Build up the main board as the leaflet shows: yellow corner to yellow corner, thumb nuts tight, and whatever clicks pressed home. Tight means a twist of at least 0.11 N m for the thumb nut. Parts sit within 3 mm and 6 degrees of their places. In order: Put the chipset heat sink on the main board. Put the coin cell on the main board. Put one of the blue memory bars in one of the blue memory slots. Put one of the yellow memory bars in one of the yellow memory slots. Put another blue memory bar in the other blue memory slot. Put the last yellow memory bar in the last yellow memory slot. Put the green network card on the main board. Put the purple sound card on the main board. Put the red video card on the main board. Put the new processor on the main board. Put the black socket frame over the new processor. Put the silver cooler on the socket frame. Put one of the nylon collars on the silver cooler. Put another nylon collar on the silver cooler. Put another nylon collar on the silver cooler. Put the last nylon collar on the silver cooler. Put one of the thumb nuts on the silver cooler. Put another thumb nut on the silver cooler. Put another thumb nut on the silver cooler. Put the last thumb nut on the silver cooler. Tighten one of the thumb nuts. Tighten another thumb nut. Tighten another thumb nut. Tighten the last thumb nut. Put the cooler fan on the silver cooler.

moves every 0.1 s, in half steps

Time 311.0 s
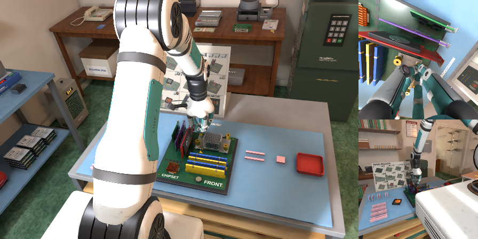C541 R505675438500600500584500555000t500492647i508497651m504505650r495507649l492498650e485543366

R501510494500604500500
R501510494500604500500
R501510494500604500500
R501510494500604500500
R501510494500604500500
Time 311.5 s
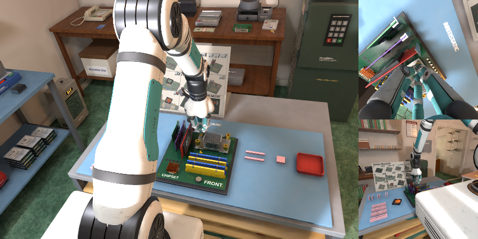C541 R505675438501600500592500462000t500492647i508497651m504505650r495507649l492498650e485543366

R501510494498602501500
R501510494498602501500
R501510494500604500500
R501510494500604500500
R501510494500594500500
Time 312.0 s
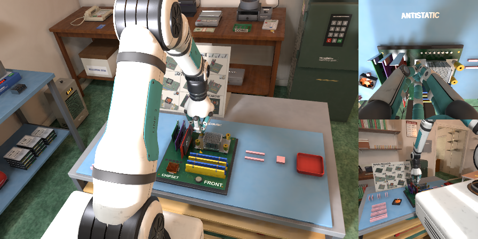C541 R505675438500600500521500402000t500493647i508497651m504505650r495507649l492498650e485543366

R501510494500556500500
R501510494500520500500
hold
hold
R502498496498500501500
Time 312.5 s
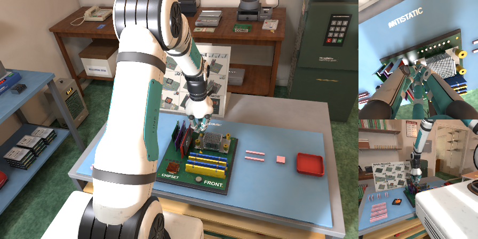C541 R505675438501600501496501400000t500493647i508497651m504505650r495507649l492498650e485543366

R500488497498492501500
R500488497500456500500
R500492497500420500500m475465468
R500496497500402500500
R502498499500398500500
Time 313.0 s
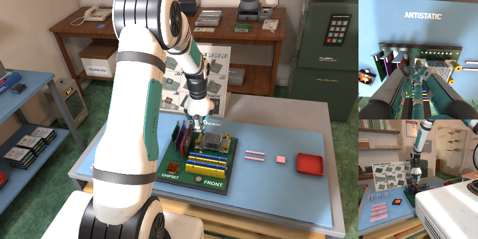C541 R505674438500600500546500411000t500492647i508497651m504505650r494507649l492498650e485542366

R502498499500398500500
R502498499500398500500m475466468
R502498496500398500500
R502498496500398500500
R500500497498398501500
